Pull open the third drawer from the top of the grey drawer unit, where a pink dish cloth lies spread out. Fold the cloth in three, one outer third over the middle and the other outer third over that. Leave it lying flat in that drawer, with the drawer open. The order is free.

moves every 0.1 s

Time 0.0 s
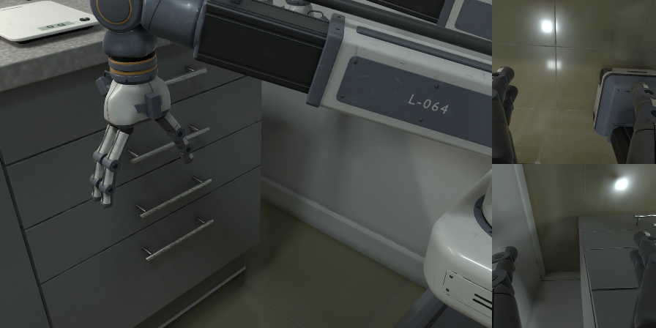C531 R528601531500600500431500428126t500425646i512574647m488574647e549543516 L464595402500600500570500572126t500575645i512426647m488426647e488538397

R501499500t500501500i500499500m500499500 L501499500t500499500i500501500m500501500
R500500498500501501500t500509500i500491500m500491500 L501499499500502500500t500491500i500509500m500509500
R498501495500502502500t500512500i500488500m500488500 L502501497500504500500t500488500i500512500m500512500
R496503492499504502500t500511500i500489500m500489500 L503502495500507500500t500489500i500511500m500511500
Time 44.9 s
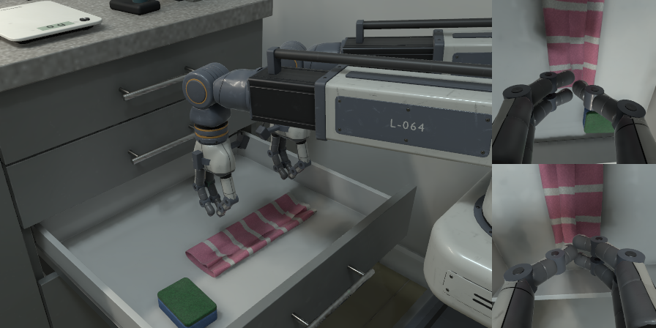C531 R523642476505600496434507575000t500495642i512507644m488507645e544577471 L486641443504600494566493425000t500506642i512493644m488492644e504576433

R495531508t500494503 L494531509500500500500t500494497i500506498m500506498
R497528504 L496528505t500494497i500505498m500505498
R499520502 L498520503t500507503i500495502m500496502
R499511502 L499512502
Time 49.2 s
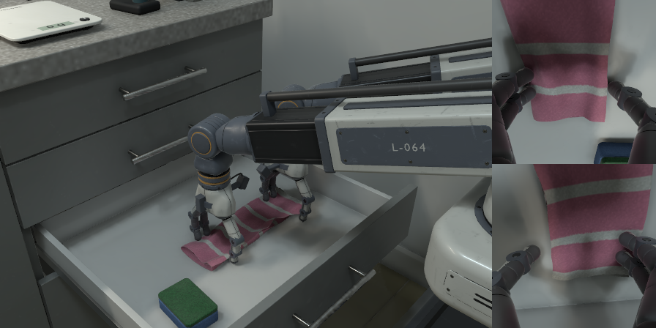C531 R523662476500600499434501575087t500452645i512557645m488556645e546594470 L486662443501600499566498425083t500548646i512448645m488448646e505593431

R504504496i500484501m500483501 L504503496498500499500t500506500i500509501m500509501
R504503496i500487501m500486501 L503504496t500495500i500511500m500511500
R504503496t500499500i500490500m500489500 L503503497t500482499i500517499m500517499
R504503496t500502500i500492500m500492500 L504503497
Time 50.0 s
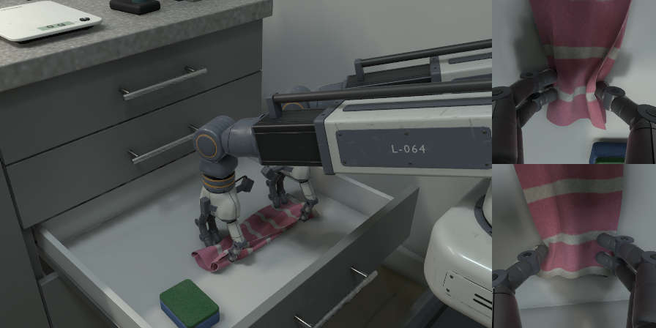C531 R525662474500600499434501575052t500463646i512532646m488532645e548593468 L488663441501600499566499425039t500530644i512475645m488475645e508593429

R503502496 L503502497i500503501
R503502496t500501500 L503502497
R503502497i500498501m500498501 L503502497
R503502497 L503502496499500499500t500501501m500500501
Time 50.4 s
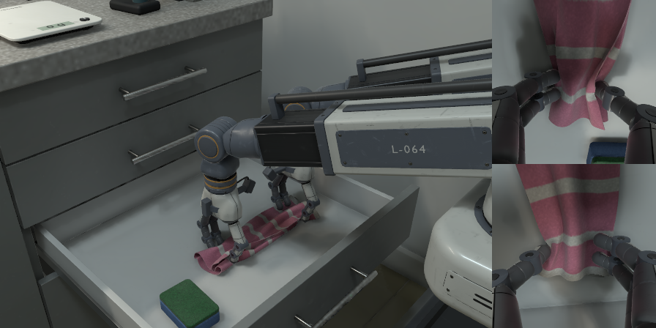C531 R526662473501600499434501575047t500465645i512529646m488528645e549593467 L489662440501600499567498425036t500530645i512477645m488477645e509593428

R503502497499500499500 L503503497i500500501
L502503498
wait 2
Rt500498500i500501501m500501501 Lt500502500i500498501m500498501
Rt500494500i500508501m500509501 Lt500508501i500489502m500489502
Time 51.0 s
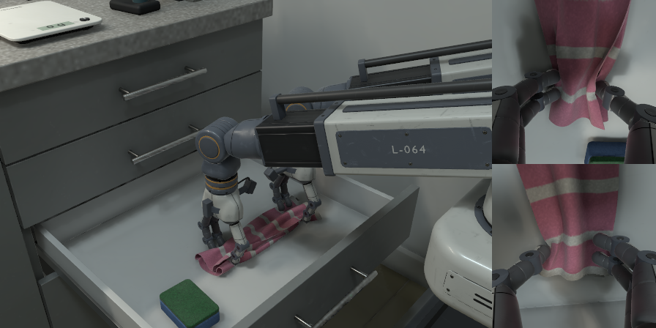C531 R526661472501600499434501575047t500464645i512529646m488528646e549593467 L489662439501600499567498425038t500531646i512477646m488477646e509593427

Rt500488500i500516501m500517501 Lt500515500i500479501m500479501
Rt500488500i500518500m500519500 L501503499t500516500i500476501m500476501
Ri500519500m500519500 Li500475500m500476500
Ri500516500m500516500 Li500479499m500480499
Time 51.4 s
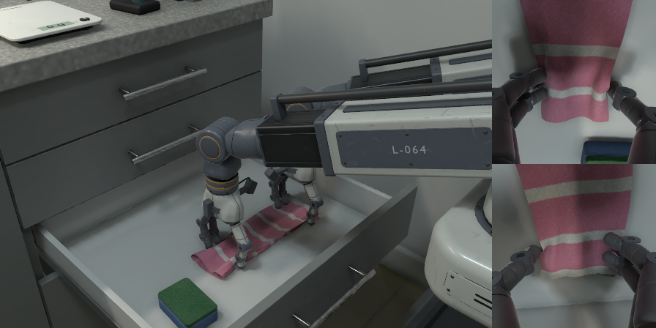C531 R527661472501600499434501575074t500452645i512543646m488543646e549593466 L489662439501600499567498425072t500547646i512459646m488458646e509593427

R500503500i500512500m500512500 Li500484499m500484499
Ri500508500m500509500 Li500489499
Rm500505500 Li500494500
R501501501i500501500m500502500 L501501500i500498501m500498501
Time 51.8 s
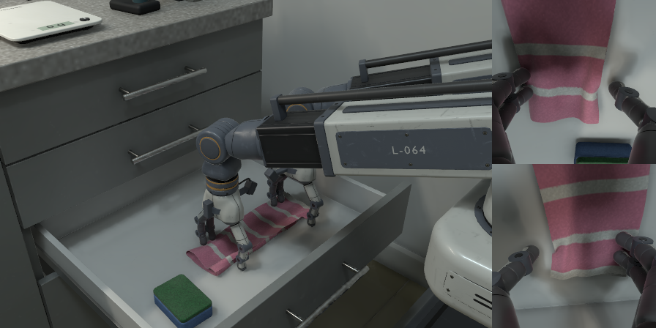C531 R526662472501600499434501575086t500451645i512554646m488554646e549593466 L489663439501600499567499425088t500549646i512444645m488444645e509593427

Ri500499500m500499500 Li500501501m500501501
R500500501i500498501m500498501 Li500504501m500504501
R500500500i500497501m500496501 L500501501i500505501m500505501
Ri500496501m500496501 Li500507501m500506501
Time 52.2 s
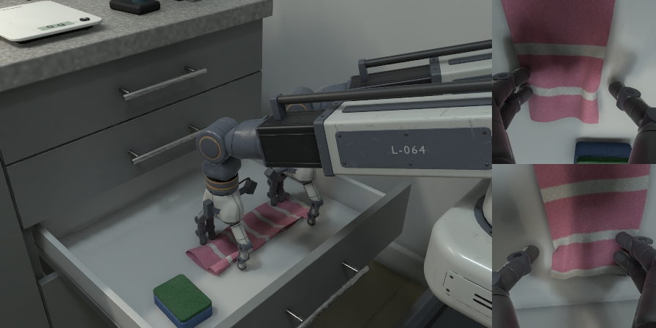C531 R526661472501600499434501575086t500451645i512553646m488554646e549593466 L489662439501600499567499425088t500549646i512444646m488445646e509593427

Ri500495501m500495501 L501500500i500508501m500507501
Ri500494500m500494500 Li500508501m500508501
Ri500494500m500494500 Li500507501m500507501
Ri500495500m500494500 Li500506501m500506500
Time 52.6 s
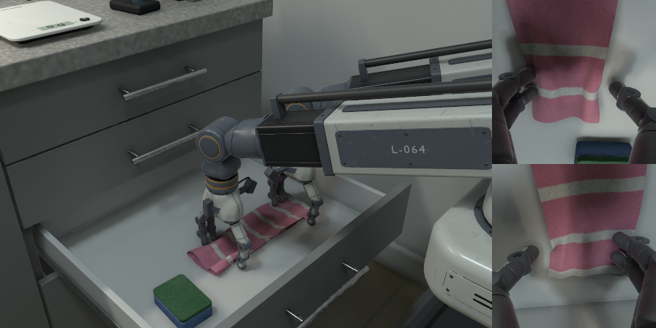C531 R526661472501600499434501575082t500451645i512550647m488550646e549593466 L489662439501600499567498425082t500549646i512450646m488450647e509593427

R501500500i500496500 Lm500505500
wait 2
Ri500498501 Li500504500m500501500
Rm500498501
Lm500499500
hold
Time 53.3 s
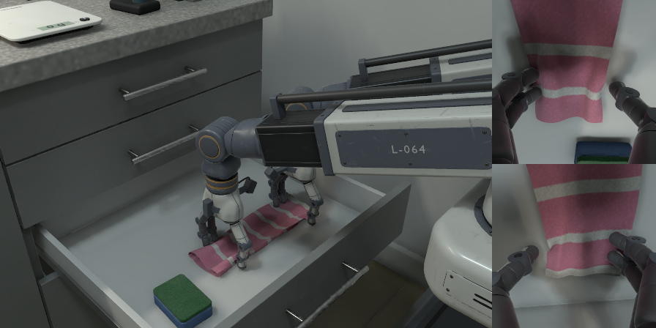C531 R527661472501600499434502575079t500451645i512547647m488547647e549593467 L489662439501600499567498425079t500549646i512453647m488454647e509593427

R500498499i500499500m500499500 L501499499m500499500
R500495499 L501495499m500499500
R500487500i500501500 L501487500i500501501m500498500
R501478500500500500500m500501500 L501477500500501500500i500498500
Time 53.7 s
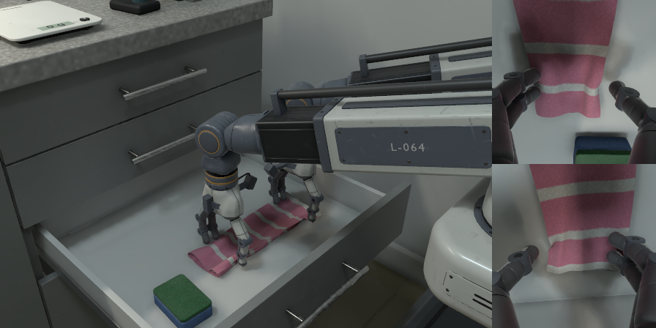C531 R526657472501600498434502575078t500451645i512546647m488546647e549591467 L489658439502600498566497425079t500549646i512455647m488453647e509591427

R502469499501500501500m500502500 L501468499i500497500
R503461497 L503461497
R505455495 L505455496501500501500
R507452494 L507452494
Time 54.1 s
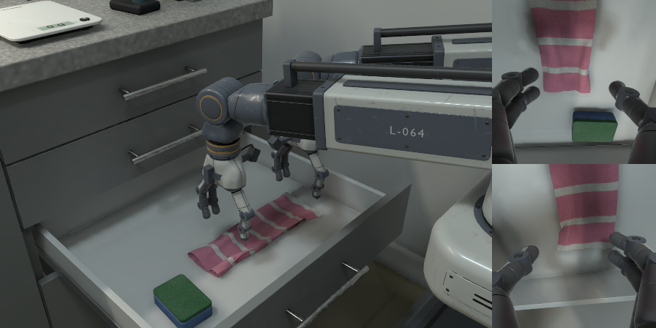C531 R528643471500600499434501575080t500451645i512547647m488547647e552578465 L490643438501600499566499425080t500549646i512453647m488452647e511578426

R508451493 L508451492500500500500
R508453493 L508452492
R507458493 L508457493
R506466494 L506464495
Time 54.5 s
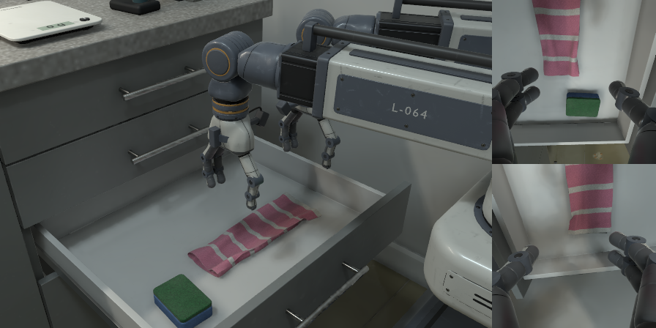C531 R531621467500600499434501575080t500451645i512547647m488548647e555562462 L494621434500600499566499425080t500549646i512453647m488452647e515562422

R504475496 L504473496
R503484498 L503483497
R501491499 L502491499
R501496499 L501496500
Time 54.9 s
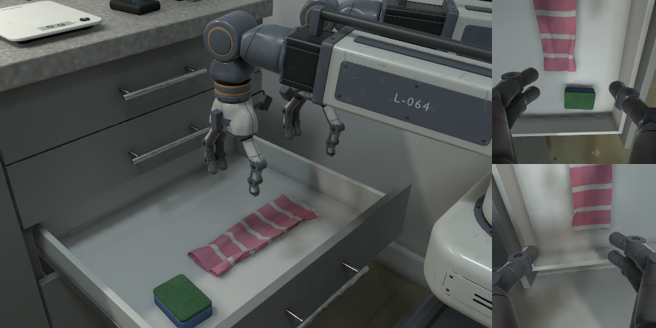C531 R532615467500600499434501575080t500451645i512547647m488548647e556555461 L495615433501600499566499425080t500549646i512453647m488452647e516555421

hold
hold
R500499500
hold
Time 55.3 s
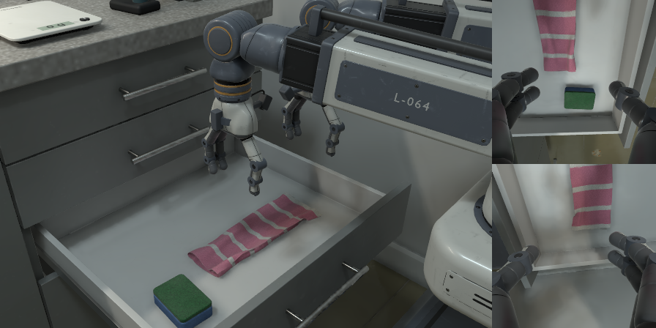C531 R532615466501600499434501575080t500451645i512547647m488548647e556555461 L495615433501600499566499425080t500549646i512453647m488452647e516555421

hold
hold
hold
hold
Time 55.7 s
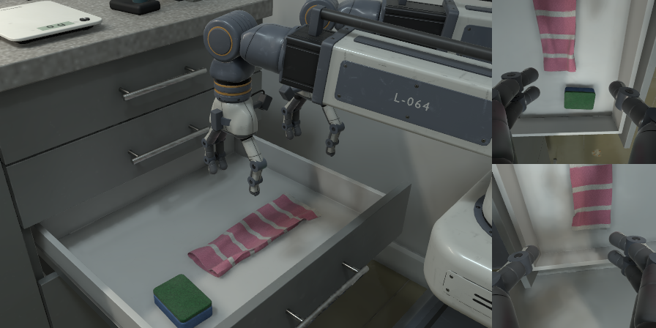C531 R532615466501600499434501575080t500451645i512547647m488548647e556555461 L495615433501600499566499425080t500549646i512453647m488452647e516555421

done
